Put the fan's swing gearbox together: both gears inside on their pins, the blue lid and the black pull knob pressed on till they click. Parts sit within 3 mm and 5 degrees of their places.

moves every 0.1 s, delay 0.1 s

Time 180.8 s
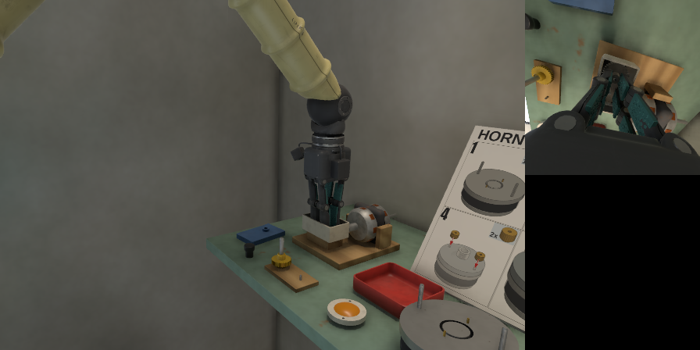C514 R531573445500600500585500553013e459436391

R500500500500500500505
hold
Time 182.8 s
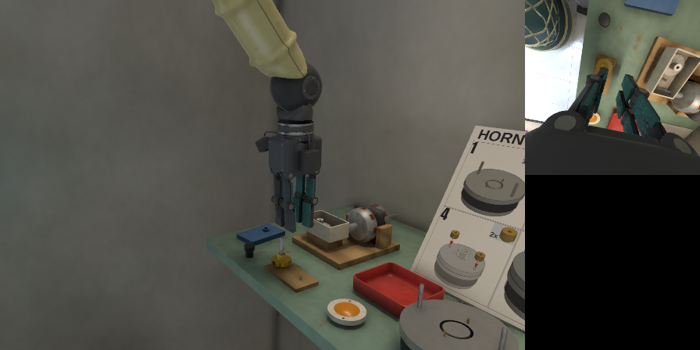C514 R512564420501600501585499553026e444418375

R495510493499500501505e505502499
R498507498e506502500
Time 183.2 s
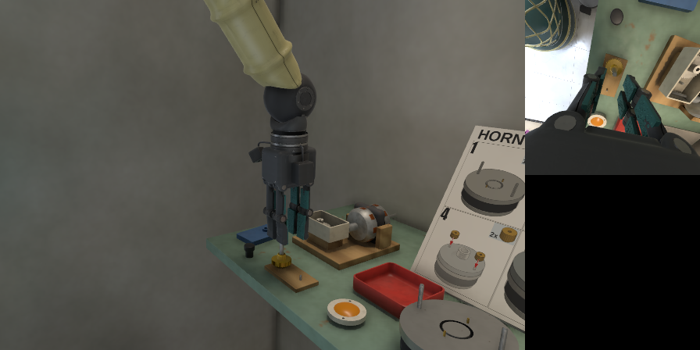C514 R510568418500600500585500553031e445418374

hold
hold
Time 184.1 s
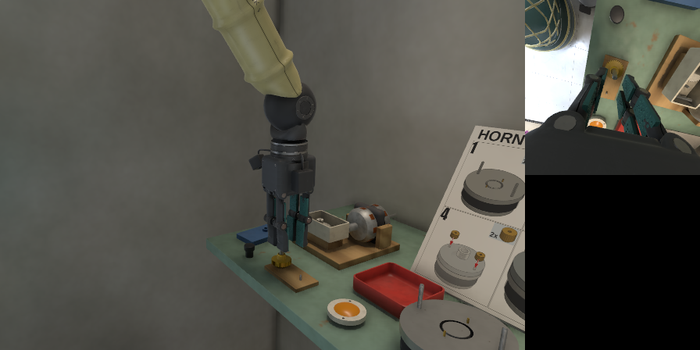C514 R510572418500600500585500553028e447420376

R499511500500501500500
R499507500500501500472
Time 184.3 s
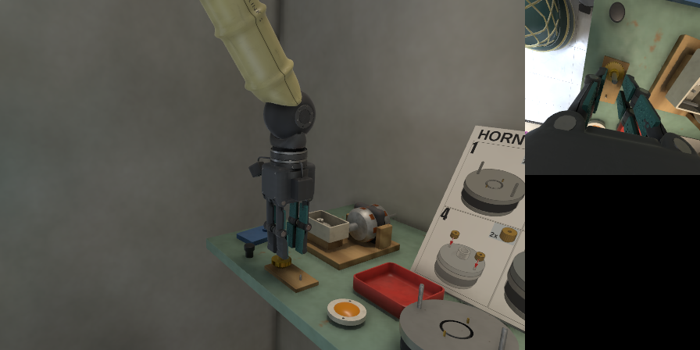C514 R510575418500600500585500553028e449421377

hold
hold
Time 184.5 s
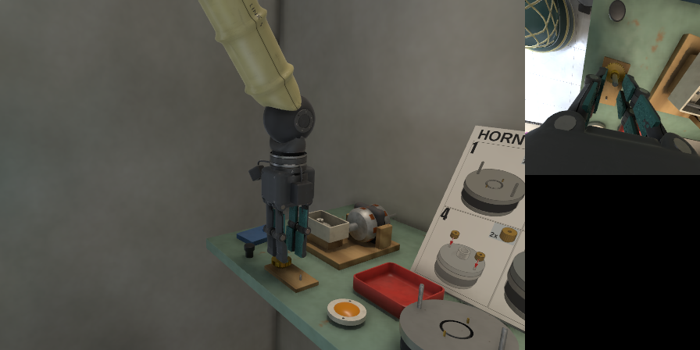C514 R510577418500600500585500553022e450422378

hold
hold
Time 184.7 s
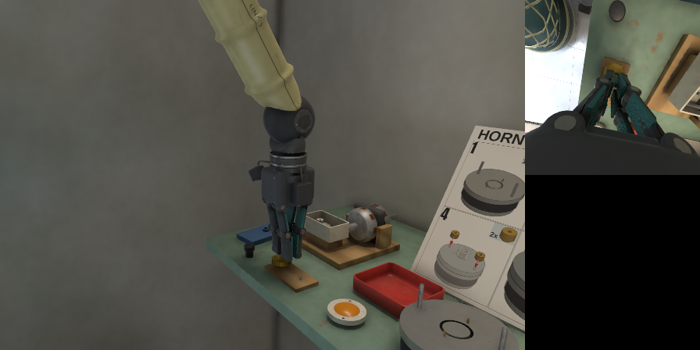C514 R510576418500600500585500553007e450422378

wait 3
R500496500
R500491500
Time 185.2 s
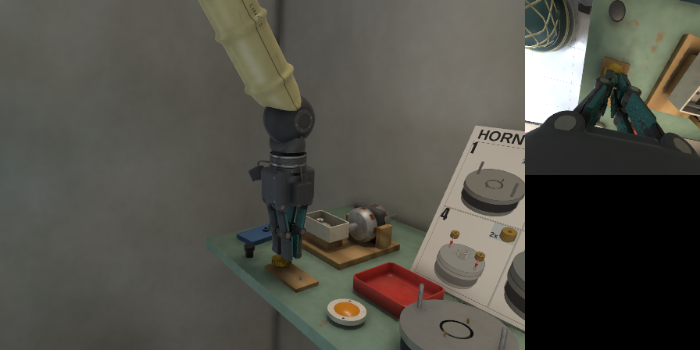C514 R510576418500600500585500553007e450422378

R500486500
R500482500
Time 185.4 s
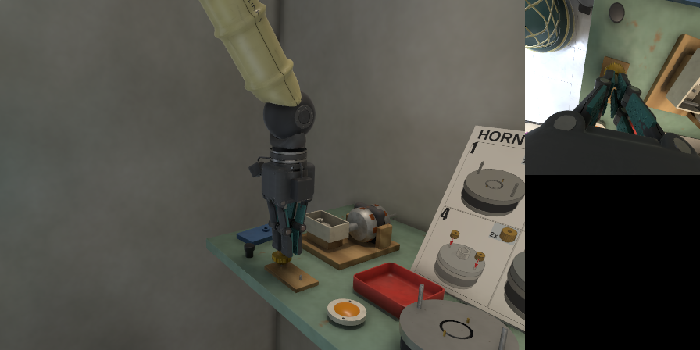C514 R510574418500600500585500553007e449421377

R502474502
R505468505
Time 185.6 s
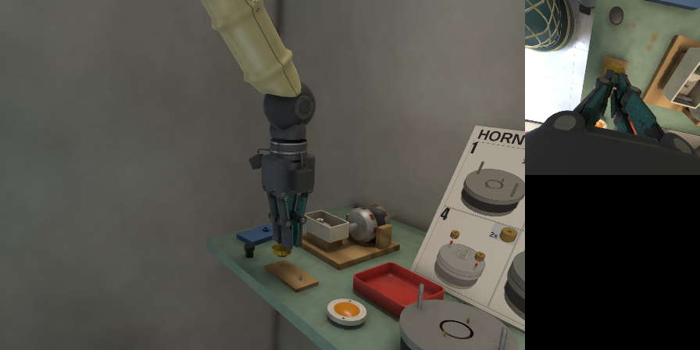C514 R510570418500600500585500553007e447420376

R516469514
R529474524
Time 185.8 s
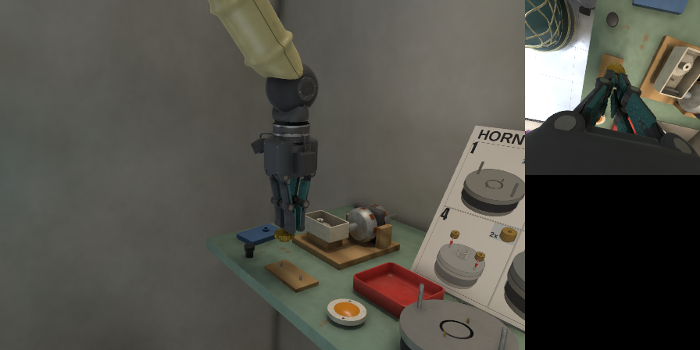C514 R512562420500600500585500553007e443417374

R539486530
R541496531
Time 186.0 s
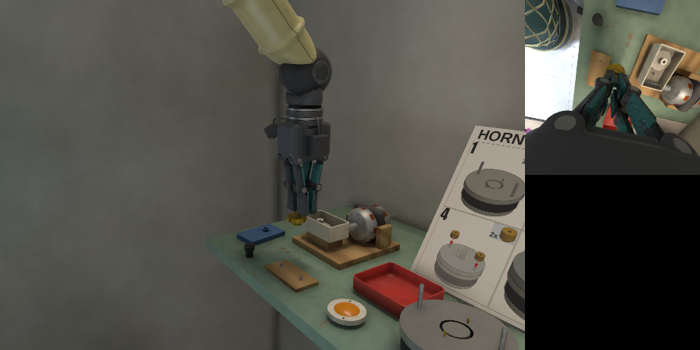C514 R519557426500600500585500553007e444418375

R536502528e526520515
R529504524e523518512
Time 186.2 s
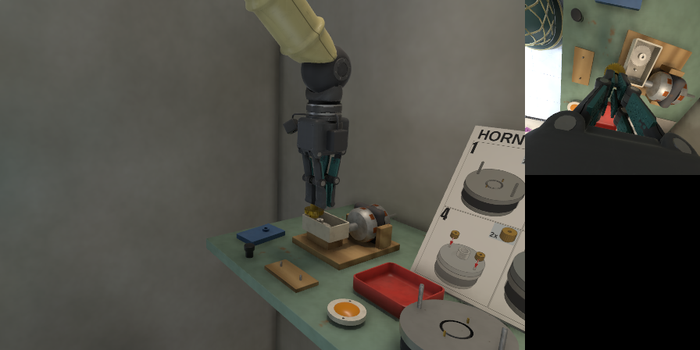C514 R528557432499600499585501553007e449422379

R519507516
R510509509
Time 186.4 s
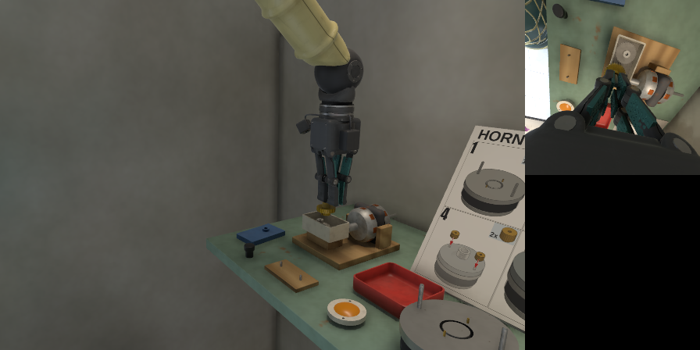C514 R534558437499600499585501553007e454426382

R503506504
hold
